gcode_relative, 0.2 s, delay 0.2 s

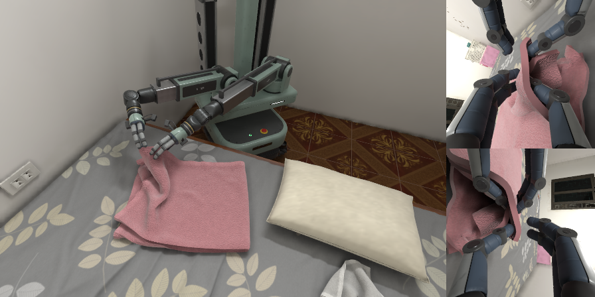R 386 -658 139, 95 -2 -31, 30 -8 95, 20, tips 0 -20 145, 12 18 146, -12 18 147. L 424 -622 117, 32 -91 -25, -52 5 -85, 0, tips 0 10 146, 12 -8 147, -12 -6 148. Camera 1068 -612 775, -63 28 -73, 39 92 1

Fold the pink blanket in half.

T1 G91 G1 X3.1 Y-1.3 Z-0.2 A0.0 B0.0 C0.0 S20.3
